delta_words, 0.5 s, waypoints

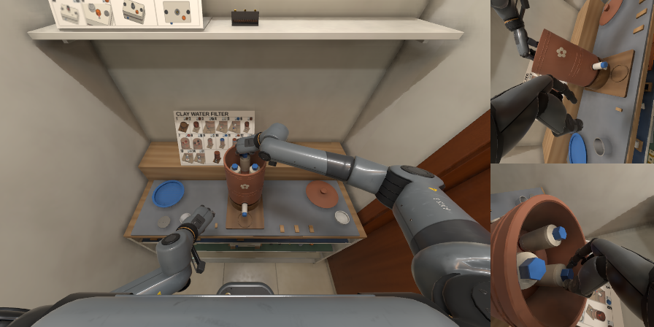R -2 542 515, -2 87 50, -100 -3 3, 9, tips 16 28 124, 25 63 124, 6 45 64, -13 42 57. L -165 623 238, -30 89 34, -58 11 -81, 20, tips 17 -21 124, 26 -72 125, 6 -44 74, -13 -40 66. Base. Head 0 50. Camera 876, 0 77 64, 100 0 0

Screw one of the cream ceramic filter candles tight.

R left 1 away 1 cw 19 close 9t503515496i499488496m500500500r500500500 L left 1 open 1t500501500i500499500m500500500r500499499 B500500500 E501500
